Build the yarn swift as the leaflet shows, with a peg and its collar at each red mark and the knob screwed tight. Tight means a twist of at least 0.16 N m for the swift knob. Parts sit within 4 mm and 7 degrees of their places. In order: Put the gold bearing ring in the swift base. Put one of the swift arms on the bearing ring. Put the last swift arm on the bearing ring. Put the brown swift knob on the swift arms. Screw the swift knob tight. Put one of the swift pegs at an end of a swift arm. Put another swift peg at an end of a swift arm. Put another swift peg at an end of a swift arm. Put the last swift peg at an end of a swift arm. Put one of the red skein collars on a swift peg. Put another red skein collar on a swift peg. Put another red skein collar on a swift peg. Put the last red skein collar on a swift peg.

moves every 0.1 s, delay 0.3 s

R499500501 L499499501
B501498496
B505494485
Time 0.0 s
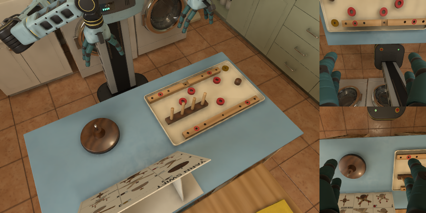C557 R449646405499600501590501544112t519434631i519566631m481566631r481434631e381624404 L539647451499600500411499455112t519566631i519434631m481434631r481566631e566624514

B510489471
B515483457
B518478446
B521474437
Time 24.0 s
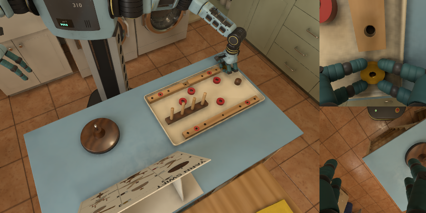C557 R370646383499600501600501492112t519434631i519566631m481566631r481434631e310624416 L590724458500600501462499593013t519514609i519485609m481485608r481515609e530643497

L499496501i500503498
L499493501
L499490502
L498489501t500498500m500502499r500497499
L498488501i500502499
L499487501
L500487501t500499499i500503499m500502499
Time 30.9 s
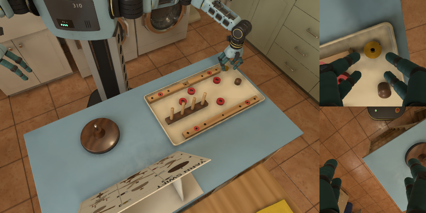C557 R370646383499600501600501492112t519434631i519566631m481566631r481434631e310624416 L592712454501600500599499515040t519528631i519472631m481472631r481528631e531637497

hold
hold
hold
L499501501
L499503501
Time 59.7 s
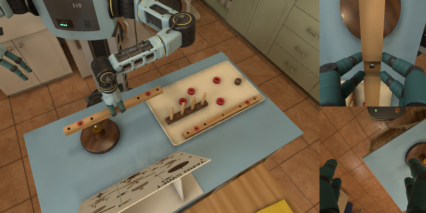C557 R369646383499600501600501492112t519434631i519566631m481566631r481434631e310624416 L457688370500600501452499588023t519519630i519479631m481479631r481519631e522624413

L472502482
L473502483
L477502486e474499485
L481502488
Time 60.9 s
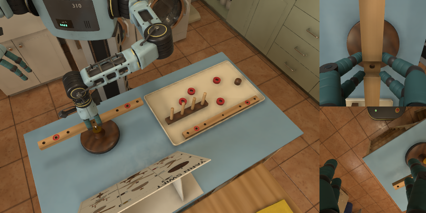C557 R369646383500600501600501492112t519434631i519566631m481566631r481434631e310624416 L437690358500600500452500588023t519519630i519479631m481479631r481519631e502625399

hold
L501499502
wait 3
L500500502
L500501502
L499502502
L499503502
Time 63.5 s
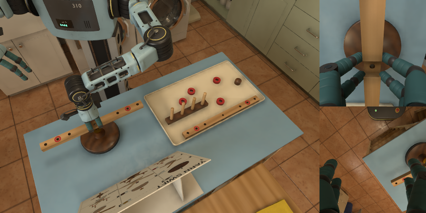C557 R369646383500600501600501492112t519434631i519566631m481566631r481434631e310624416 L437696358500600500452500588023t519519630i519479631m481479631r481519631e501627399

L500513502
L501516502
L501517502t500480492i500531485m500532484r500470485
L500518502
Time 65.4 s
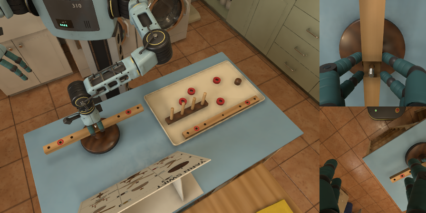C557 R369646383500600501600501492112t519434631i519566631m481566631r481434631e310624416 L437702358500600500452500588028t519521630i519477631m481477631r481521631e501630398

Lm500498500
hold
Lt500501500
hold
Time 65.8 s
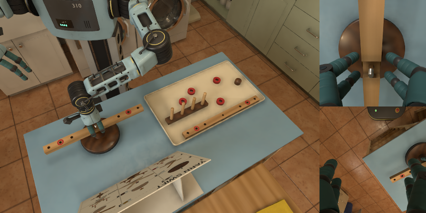C557 R369646383500600501600501492112t519434631i519566631m481566631r481434631e310624416 L437703359500600500452500588043t519530631i519470631m481470631r481530631e501630398

hold
L500495501
L500490501
L501482501
L501476501e501487501
L503472501
L506472502
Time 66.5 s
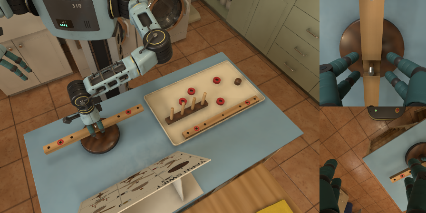C557 R369646383500600501600501492112t519434631i519566631m481566631r481434631e310624416 L437700359500600500452500588044t519530631i519470631m481470631r481530631e501629399

L518476505
L531482508
L545487511
L554491514
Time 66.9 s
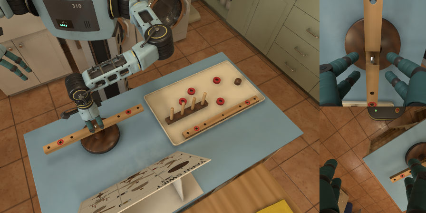C557 R369646383500600501600501492112t519434631i519566631m481566631r481434631e310624416 L438693359499600500452500588044t519530631i519470631m481470631r481530631e502626399

L559494516
L560496517t500496500i500505500m500504500r500496500e541500536
L560496517t500495499i500508499m500508499r500493499
L559496517t500496500i500504500m500504500r500496500
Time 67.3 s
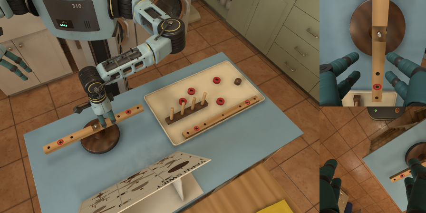C557 R369646383500600501600500492112t519434631i519566631m481566631r481434631e310624416 L452688362499600499452500588044t519530631i519470631m481470631r481530631e513624405

L559495516t500494499i500509498m500510498r500491499
L559494515t500487497i500518495m500519494r500482495
L560493514t500501501i500499501m500499501r500501501
L561493514t500504501m500494501
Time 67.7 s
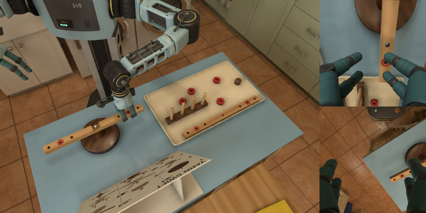C557 R369646383500600501600500492112t519434631i519566631m481566631r481434631e310624416 L473687367499600499452500588033t519525631i519476631m481476631r481525630e529625421

L562494515
L562495515i500494501
L560495515
L560496516
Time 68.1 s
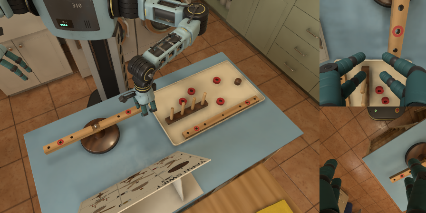C557 R370646383500600501600501492112t519434631i519566631m481566631r481434631e310624416 L490685371499600500452500588029t519524631i519478631m481479630r481522631e535627431

L559496515
L560497514
L560499514
L560501513
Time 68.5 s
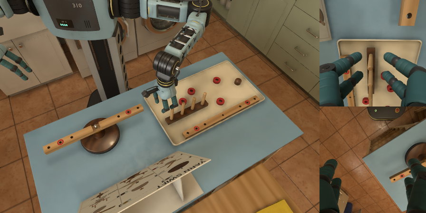C557 R370646383500600501600501492112t519434631i519566631m481566631r481434631e310624416 L509684375499600500452500588034t519525631i519475631m481475631r481525631e540629445

L561504512
L561505511
L562506511
L562507510e500504505
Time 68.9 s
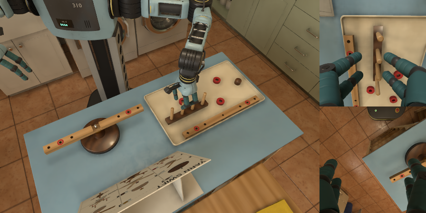C557 R370646383500600501600501492112t519434631i519566631m481566631r481434631e310624416 L528684379499600500452499588034t519525631i519475631m481475631r481525631e541630454

L561507511
L560506510
L559506510
L559506509
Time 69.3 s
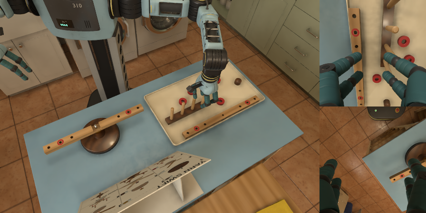C557 R370646383499600501600501492112t519434631i519566631m481566631r481434631e310625416 L551686382498600500452499588034t519525631i519475631m481475631r481525631e542631459

L557508509
L553510509
L542517507
L530524506
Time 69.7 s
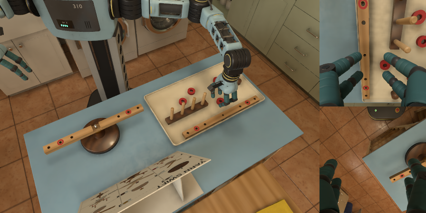C557 R370646383499600501600501492112t519434631i519566631m481566631r481434631e310625416 L570688385498600500452499588034t519525631i519474631m481475631r481525631e541631456

L518531504
L510535504
L507536504e498501490
L505535504e498501489
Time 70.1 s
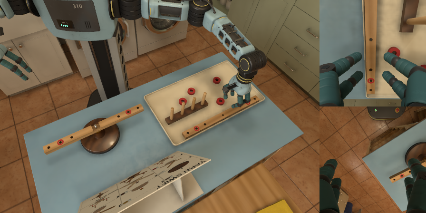C557 R370646383499600501600501492112t519434631i519566631m481566631r481434631e310625416 L581696387498600500452499588034t519525631i519474631m481475631r481525631e541632451

L504529503e498502489
L503522503e498503491
L502513502e499502494
Le499501497
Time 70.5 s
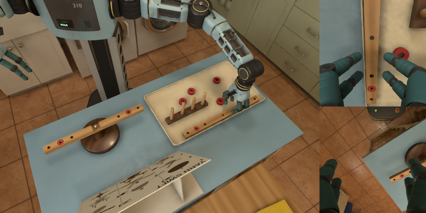C557 R370646383499600501600501492112t519434631i519566631m481566631r481434631e310624416 L584707388499600501452499588034t519525631i519474631m481475631r481526631e540632448

hold
hold
hold
hold
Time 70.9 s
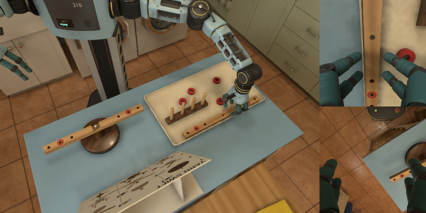C557 R370646383499600501600501492112t519434631i519566631m481566631r481434631e310624417 L584710388499600500452500588034t519525631i519474631m481475631r481526631e540633447

hold
L497499501
hold
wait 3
L499501500
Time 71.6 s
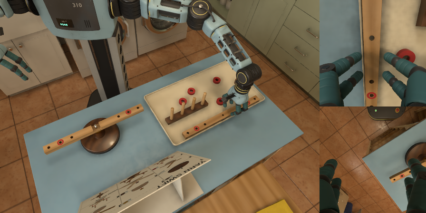C557 R370646383499600501600501492112t519434631i519566631m481566631r481434631e310624416 L584711388499600500452500588034t519525631i519474631m481475631r481526631e540633447

L500503499
L500506499
L500509499
L500512499
L499512500
L499510500
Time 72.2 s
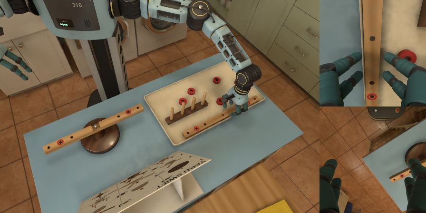C557 R370646383499600501600501492112t519434631i519566631m481566631r481434631e310624416 L584712388499600500452500588034t519525631i519474631m481475631r481526631e540633446

L499507500
hold
L499502501
hold
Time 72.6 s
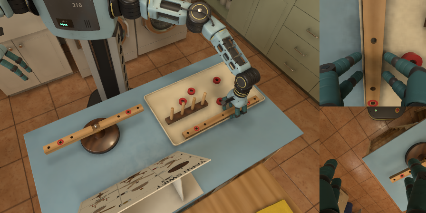C557 R370646383499600501600501492112t519434631i519566631m481566631r481434631e310624417 L584716387499600500452500588034t519525631i519474631m481475631r481526631e539634444

hold
hold
Lt500495500i500505500m500504501r500495500
hold
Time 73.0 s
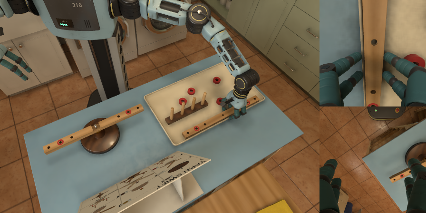C557 R370646383499600501600501492112t519434631i519566631m481566631r481434631e310624416 L584717387499600500452500588034t519525631i519474631m481475631r481526631e539635444

Li500505500r500495500
Lt500501500i500505500m500505500
Li500501500m500506500r500500499
Lt500499499i500502499m500502499r500498499
Lt500489497i500515495m500515495r500484495
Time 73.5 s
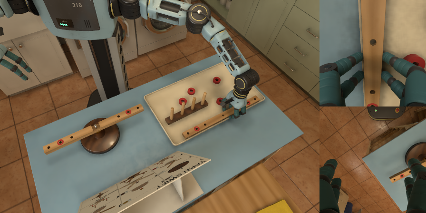C557 R370646383499600501600501492112t519434631i519566631m481566631r481434631e310624416 L584717387499600500452500588029t519523631i519478632m481479632r481523631e539635444

Lt500480493i500527488m500527487r500471488
Lt500476490i500535482m500535481r500464482
hold
Li500534482
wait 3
L499497501
L499495501
L499492501
L499489501
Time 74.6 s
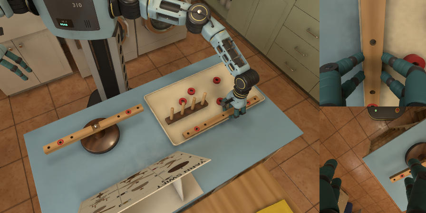C557 R370646383499600501600501492112t519434631i519566631m481566631r481434631e310624416 L584717387500600500452500588023t519520630i519480631m481480631r481520631e539635444

L499487501
L499487501
L499489501
L499491501
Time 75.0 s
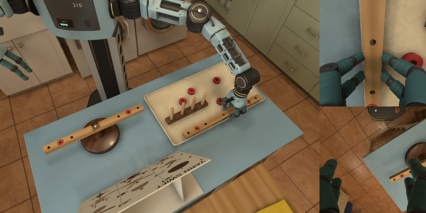C557 R370646383499600501600501492112t519434631i519566631m481566631r481434631e310624417 L584715387500600500452500588023t519520630i519480631m481480631r481520631e539634445

L499494502
hold
hold
hold
